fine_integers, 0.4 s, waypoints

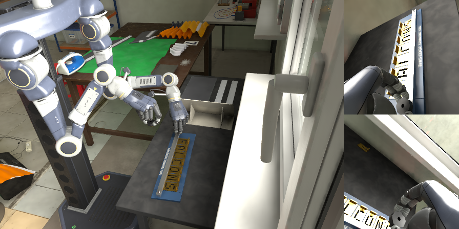R 421 -73 969, 12 1 -99, 99 3 12, 21, tips 15 27 124, 24 63 126, 7 63 125, -10 43 56, -22 42 51. L 443 142 763, -1 0 -100, -56 83 1, 20, tips 15 -26 124, 23 -60 125, 6 -62 125, -10 -43 56, -22 -42 51. Base. Camera 794 -834 1579, -29 77 -57, 95 30 -7
42082,-7321,96895,21268,21926,1355,2089,1489,2689,12399,2389,6291,12563,671,6265,12526,-986,4312,5617,-2174,4160,5124,44303,14229,76348,9104,-30008,-99,1986,1541,-2614,12424,2329,-6001,12506,636,-6199,12516,-961,-4277,5595,-2159,-4194,5123,0,0,0

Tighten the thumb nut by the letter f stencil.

42131,-7315,96874,21276,21937,1331,603,1562,3801,12108,2275,5698,12335,620,5850,12327,-1003,4299,5591,-2123,4111,5159,44226,14384,76201,-3273,-31141,-8,532,1474,-3841,12125,2276,-5611,12451,597,-5642,12265,-971,-4301,5576,-2096,-4168,5104,4,0,1
